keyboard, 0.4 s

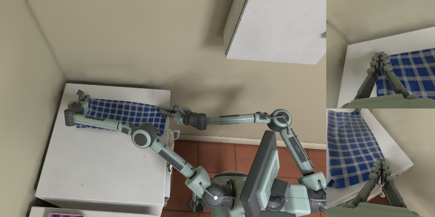R 43 1187 613, -66 56 50, 60 0 80, 2. L -353 1185 681, 4 64 77, 100 -1 -5, 2. Camera 2070, 3 88 47, 100 -3 0

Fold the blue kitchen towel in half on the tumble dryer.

R> f5 x2 L> a1 f6 s1 x1
